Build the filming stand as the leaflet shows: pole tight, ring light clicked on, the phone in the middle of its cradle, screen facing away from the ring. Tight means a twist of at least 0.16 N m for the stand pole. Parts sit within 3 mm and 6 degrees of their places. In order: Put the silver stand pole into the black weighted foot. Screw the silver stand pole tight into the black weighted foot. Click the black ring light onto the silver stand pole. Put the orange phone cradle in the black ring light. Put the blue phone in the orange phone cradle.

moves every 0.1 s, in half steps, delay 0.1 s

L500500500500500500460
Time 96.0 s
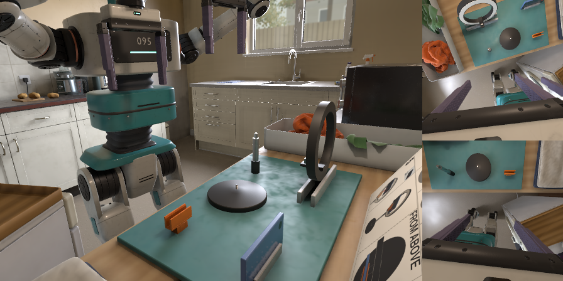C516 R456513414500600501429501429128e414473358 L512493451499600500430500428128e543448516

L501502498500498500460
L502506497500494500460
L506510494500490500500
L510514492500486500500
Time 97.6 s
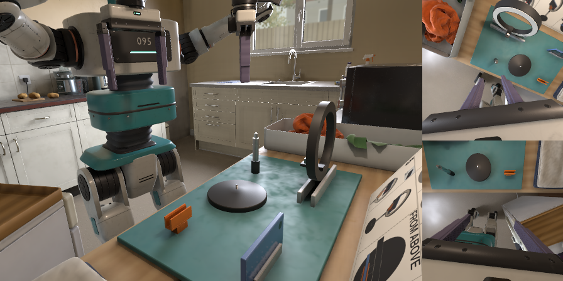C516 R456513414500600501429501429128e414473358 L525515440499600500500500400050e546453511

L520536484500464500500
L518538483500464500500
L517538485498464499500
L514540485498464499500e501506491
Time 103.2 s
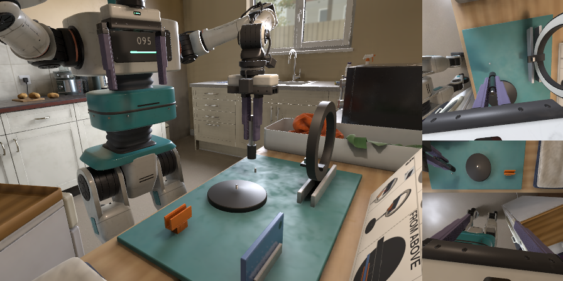C516 R456513414500600501429501429128e414473358 L526552423500600500580500440017e545464492

L474498443
L474498443497502501500
L475500446
L477500447498502499500
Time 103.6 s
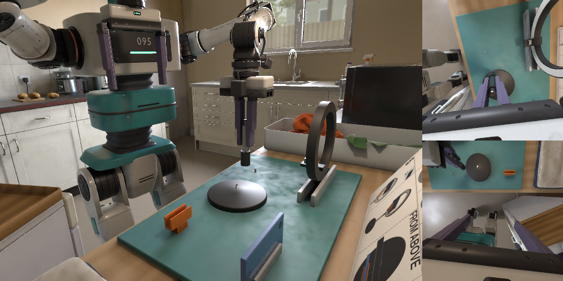C516 R456513414500600501429501429128e414473358 L520552411500600500579500439017e541466480

L475500449500502500500
L476504452500504500500
L478506456
L484512469e480508471
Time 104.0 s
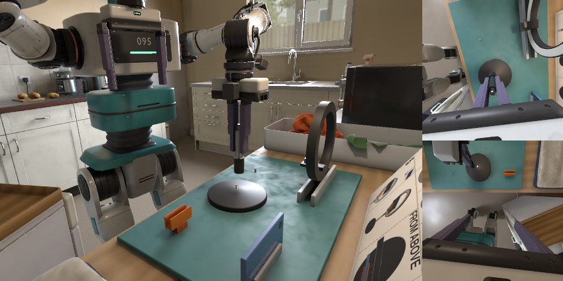C516 R456513414500600501429501429128e414473358 L515553400500600500578500437017e535469470

L491518480e487506483
L496518491e495508492
L499514497e499506497
L500508500
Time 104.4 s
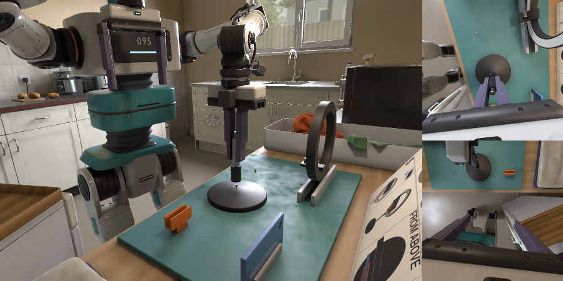C516 R456513414500600501429501429128e414473358 L514557398500600500578500437017e533470467

L500502500500502500500
hold
hold
R504506498499498497460
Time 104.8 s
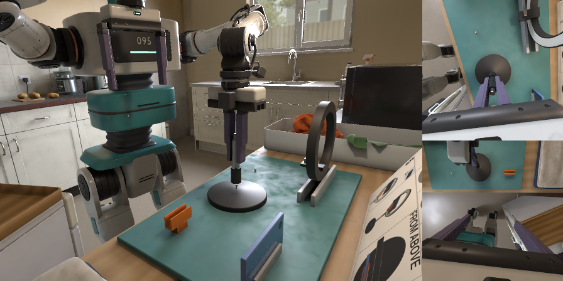C516 R456513414500600501429501429128e414473358 L514557397500600500577500437017e533471467

R510514495499494494460e489498498
R520522491496490491460e482488498
R528530489494488487500e479488496
R537540486492484483460e481502493
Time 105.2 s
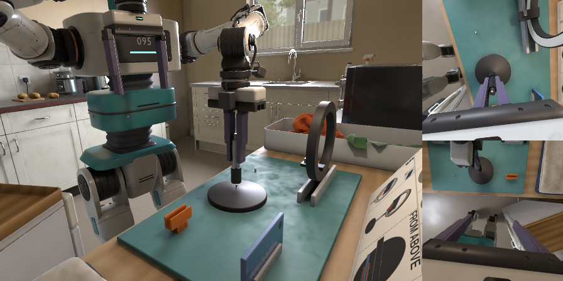C516 R460517412507600498434503425098e411471357 L514557397500600500577500437017e533471467

R543548480492480479460e481520493
R546550479493478477462
R548550481492478476500
R548552481489478476500
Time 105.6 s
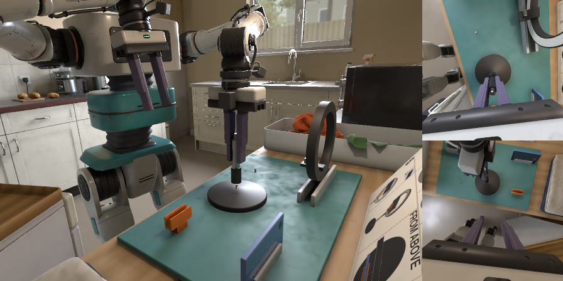C516 R470528408523597495448508415050e407478355 L514557397500600500577500437017e533471467

R546552479491478477500
R544550478492476476500e469556492 Le500500500
R544550478492478476500
R546550479492478476500
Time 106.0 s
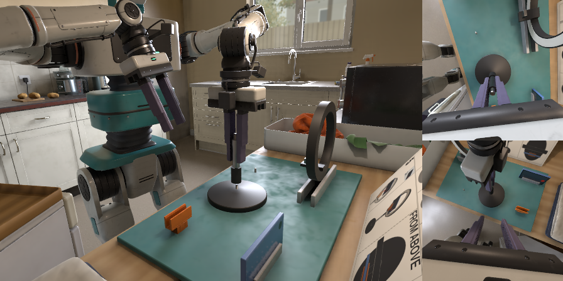C516 R480539403540591494465509407050e401489354 L514557397500600500577500437017e533471468

R547550478490478475500
R547550478490478475500
R545550481492478476500
R545552486492478476500
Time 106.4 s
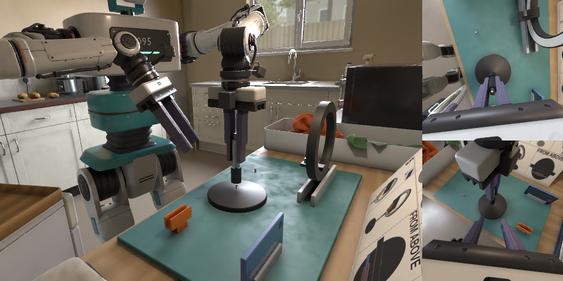C516 R490551399557582496483507402050e393498354 L514557397500600500577500437017e533471468

R541556491492478476500
R538558496491480477500
R533558500493482481500
R527554503496488488500
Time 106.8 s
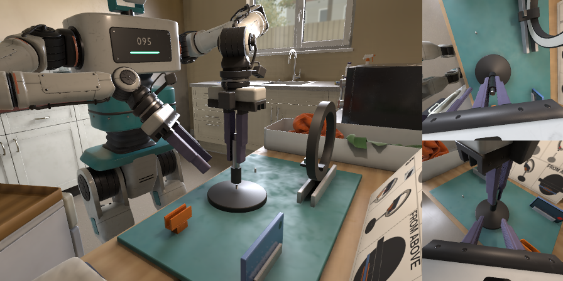C516 R498563398569572501499502400050e389507356 L514557397500600500577500437017e533471467

R523550501
R521542501
R514532500
R510524499
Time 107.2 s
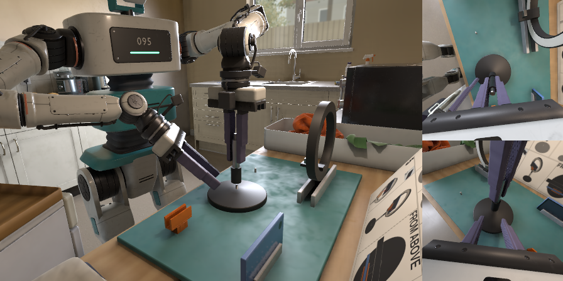C516 R503572398571571502502501400050e391513358 L514557397500600500577500437017e533471467

R507516497
R503508499
hold
hold
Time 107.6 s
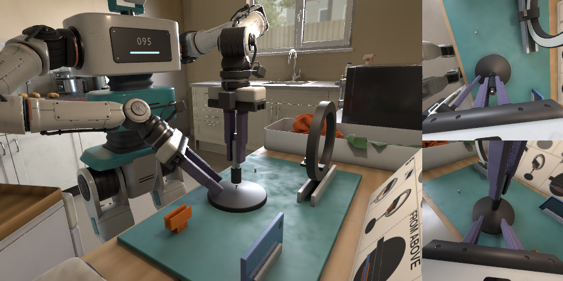C516 R504574398571571502501501400050e392514359 L514557397500600500577500437017e533471467

hold
R500504500
R500508500
R498510499
R498508499
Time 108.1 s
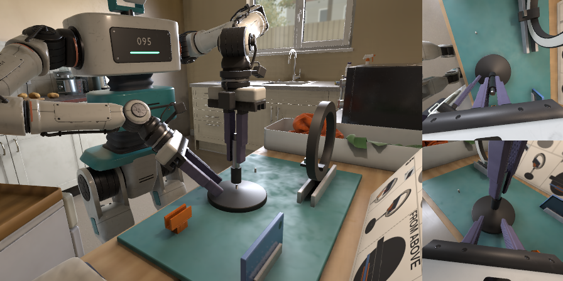C516 R503576398571571502501501400050e392515359 L514557397500600500577500437017e533471467

R501508498
R501508498
hold
hold
L503502499
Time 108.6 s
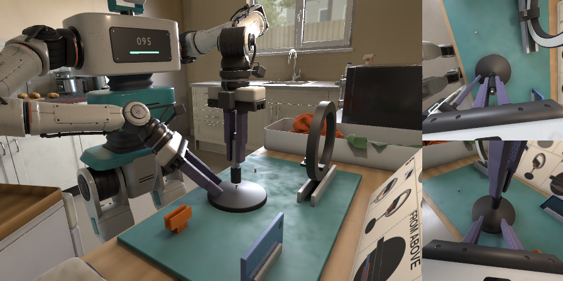C516 R503576397571570501501501400050e391515359 L514557398500600500577500437017e533471467

L504504498
L504504498
L503504499
L503504499
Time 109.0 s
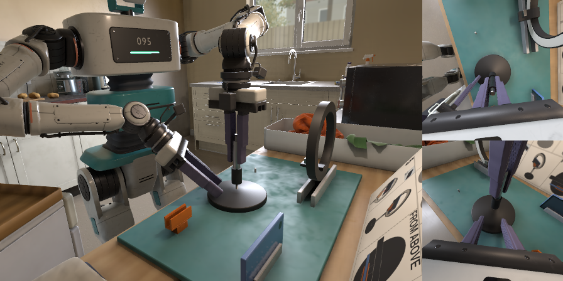C516 R503576397571570501501501400050e391515359 L514558397500600500577500437017e533471467

L503506499
L503506499
L500506500
L500504500
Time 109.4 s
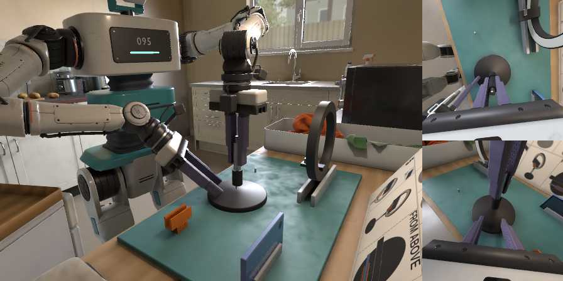C516 R503576397571570501501501400050e391515359 L514559397500600500577500437017e533472467

L501504498
L501506498
hold
hold
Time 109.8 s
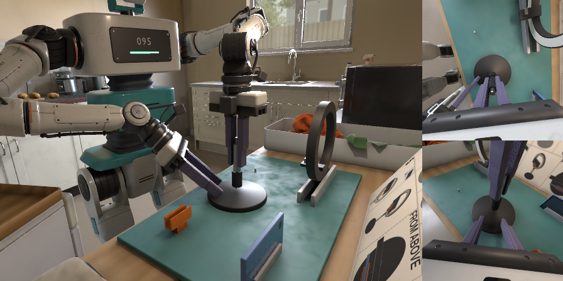C516 R503576397571570501501501400050e391515359 L514560397500600500577500437017e533473467

hold
L503502499
L503506499
L502506501
L500506500
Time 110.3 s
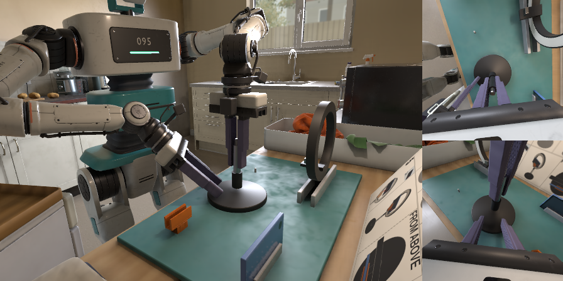C516 R503576397571570501501501400050e391515359 L514560397500600500577500437017e533473467

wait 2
L503504499
hold
L503506499
L503508499500502500500
L503508499500518500500
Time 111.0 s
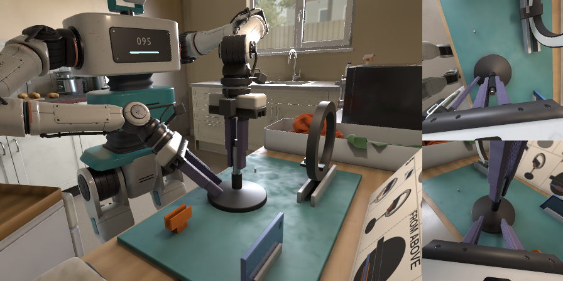C516 R503576397571570501501501400050e392515359 L514561397500600499577500436017e533473467

L503508499500538500500
L503508499500562500500e502506501
L503508499500580500500e502506501
L503508499500588500500e503510502
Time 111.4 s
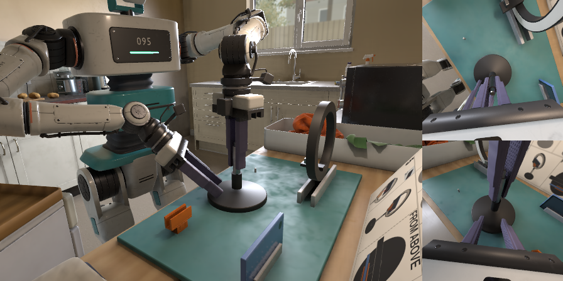C516 R503576397571570501501501400050e391515359 L514561397499600499544500410017e533474467

L503508499500590500500e503510502
L503508499500590500500
L503508499500590500500
L503508499500588500500
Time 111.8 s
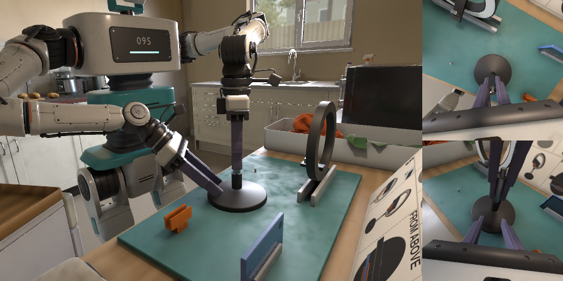C516 R503576397571570501501501400050e391515359 L514561397499600500479500402017e534476467

L503508499500588500500e502508501
L503508499500590500500e502508501
L503508499500588500500e502508501
L503508499500572500500
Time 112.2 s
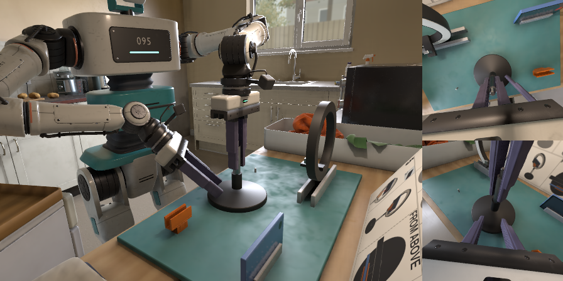C516 R503576397571570501501501400050e391515359 L514561397499600500424500435017e534478467

L503508499500552500500
L503506499500528500500
hold
hold
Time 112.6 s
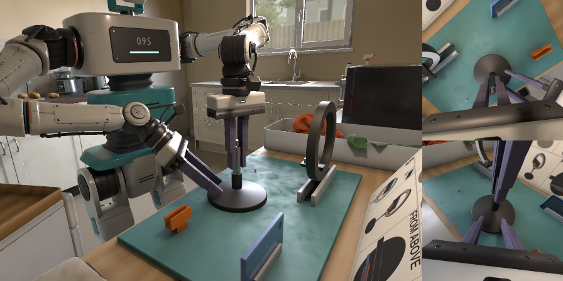C516 R503576397571570501501501400050e391515359 L514561397499600500410500455017e535479468

L502506501500514500500
L502506501500532500500
L502506501500550500500
L502506501500566500500e502502504
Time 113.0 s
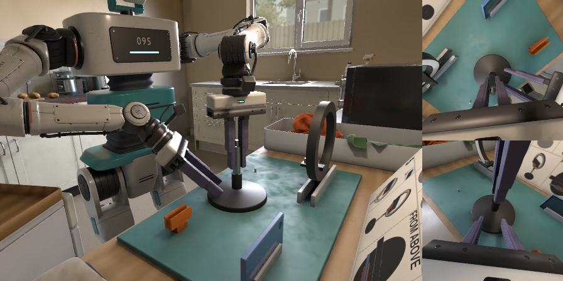C516 R503576397571570501501501400050e391515359 L514561397500600500403500476017e535479468

L503506499500582500500
L503506499500592500500
L503506499500594500500e502506504
L503506499500596500500
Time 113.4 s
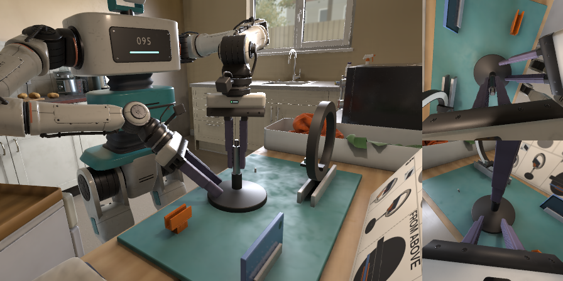C516 R503576397571570501501501400050e391515359 L514561397500600501408500539017e535480468

L503506499500596500500
L503506499500596500500e502504504
L502506501500596500500
L502506501500596500500
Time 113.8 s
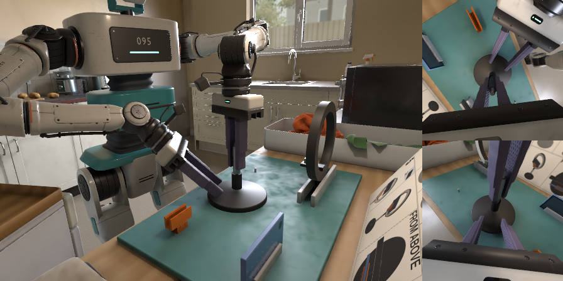C516 R503576397571570501501501400050e392515359 L514561397500600501456500590017e535481468

L502506501500596500500
L502506501500596500500e502506501
L503506499500596500500
L503506499500596500500e500500500
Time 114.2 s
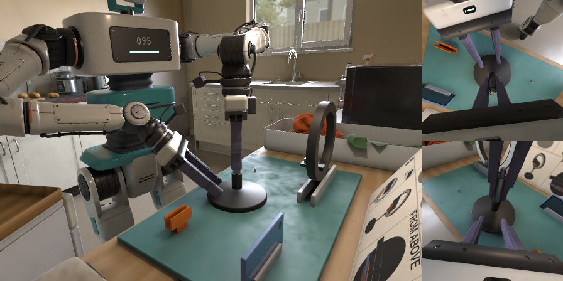C516 R503576397571570501501501400050e392515359 L514561397501600500526500597017e535483468

L502506501500596500500
L502506501500596500500
L502506501500596500500
L503506499500594500500e500502500
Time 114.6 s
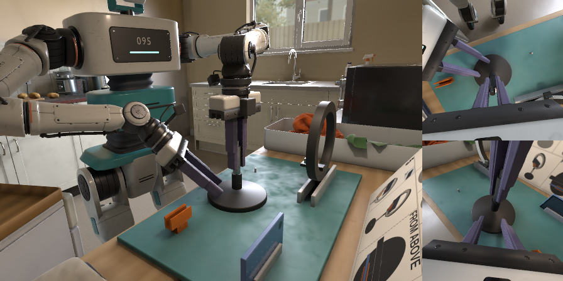C516 R503576397571570501501501400050e392515359 L514561397501600500583500556017e536483468

L503506499500588500500
L503506499500576500500
L503506499500558500500
L503506499500542500500
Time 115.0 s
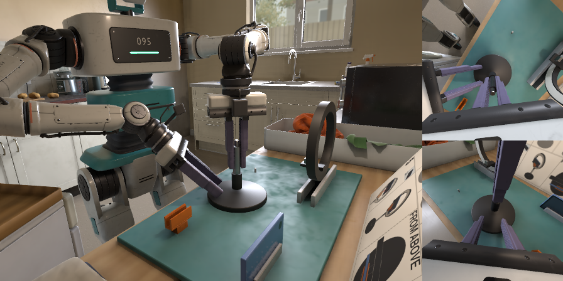C516 R503576397571570501501501400050e391515359 L514561397500600499600500504017e536484469

L503506499500522500500
hold
L503504499500502500500
hold
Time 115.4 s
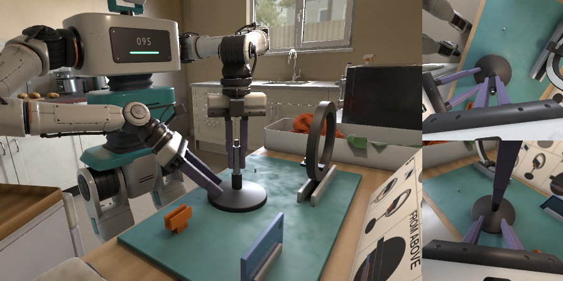C516 R503576397571570501501501400050e391515359 L514561397500600499600500494017e536484469

hold
L503506499500500500515
hold
hold
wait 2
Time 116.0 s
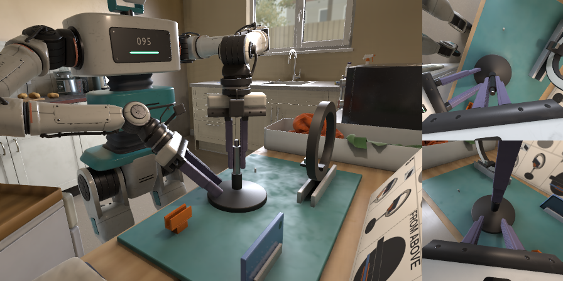C516 R503576397571570501501501400050e391515359 L514561397500600499600500494032e536485469

hold
L498500499500498500500
L500500500500488500500
L500500500500474500500
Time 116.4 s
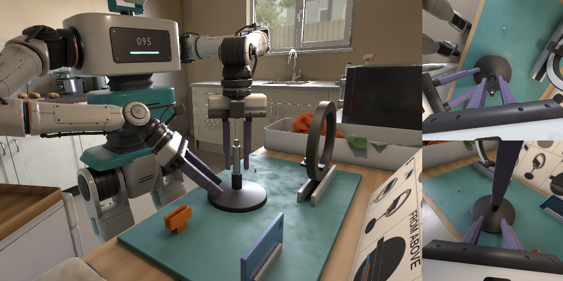C516 R503576397571570501501501400050e391515359 L514562397500600499600500498032e536485469

L501500498500458500500e498490499
L501500498500442500500
L501500498500426500500
L500500500500414500500
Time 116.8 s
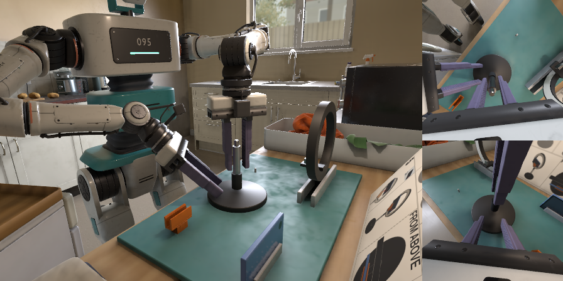C516 R503576397571570501501501400050e391515359 L514561397501600500592500539032e536483468

L500502500500406500500e500498500
L500502500500400500500
L500502500500398500500e498490499
L500502500500398500500
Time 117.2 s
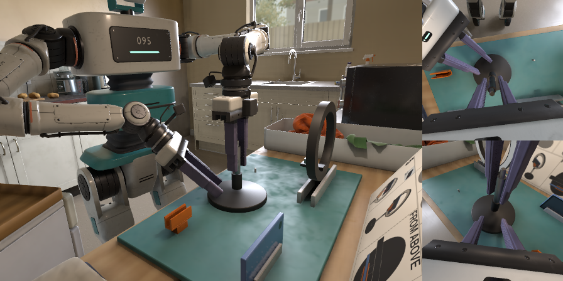C516 R503576397571570501501501400050e391515359 L514562397501600500542500591032e536483468

L501500498500396500500
L501500498501396503500
L501500498502396501500e499494502
L503502499500396500500
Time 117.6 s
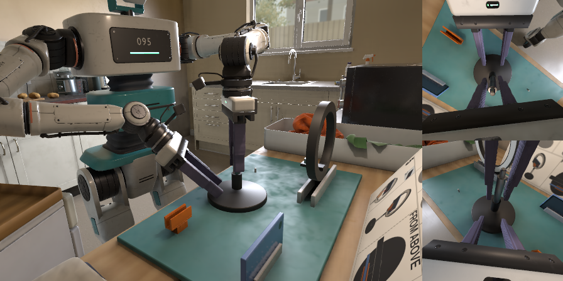C516 R503576397571570501501501400050e391515359 L514561397500600501466499594032e535482468

L501502498500398500500e498490499
L500502500500398500500
L500500500500396500500
L500500500500396500500e498492499
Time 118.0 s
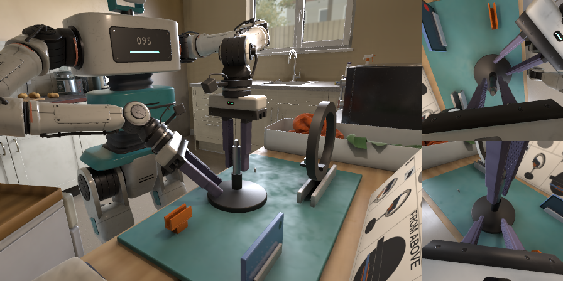C516 R503576397571570501501501400050e391515359 L514562397500600500410500543032e535481468

L502502501502398501500
L501500498502398501500
L503502499500396500500e498494499
L500500500500396500500
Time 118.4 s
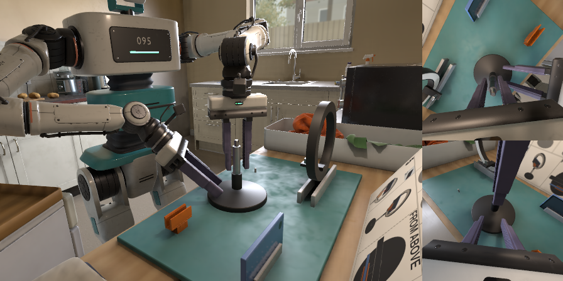C516 R503576397571570501501501400050e391515359 L515562397500600500406500467032e535479468

L500500500500398500500e499490502
L498500499500398500500
L500500500500396500500e497488498
L500500500500396500500
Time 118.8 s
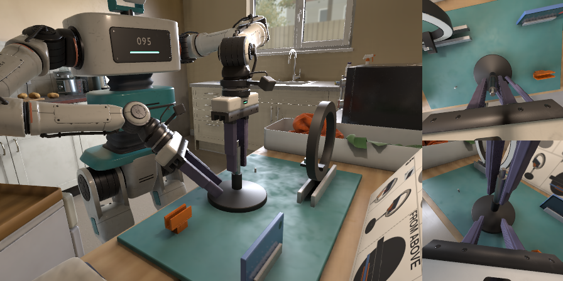C516 R503576397571570501501501400050e391515359 L514562397500600500456500410032e534477467

L500500500499396502500
L500502500499398502500e498490499
L503502499500402500500
L501500498500408500500
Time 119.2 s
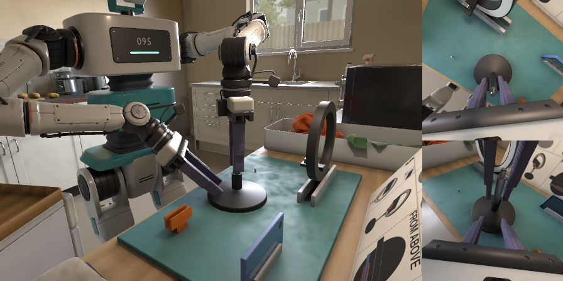C516 R503576397571570501501501400050e391515359 L514561397500600499530500405032e534475467

L500500500500422500500
L500500500500436500500e497490498
L501502498500450500500
L501500498500466500500
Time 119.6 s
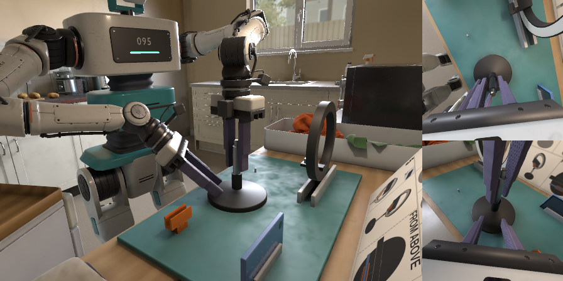C516 R503576397571570501501501400050e391515359 L514561397500600499572499431032e533474467

L503500499500482500500
hold
hold
L500502500500500500468
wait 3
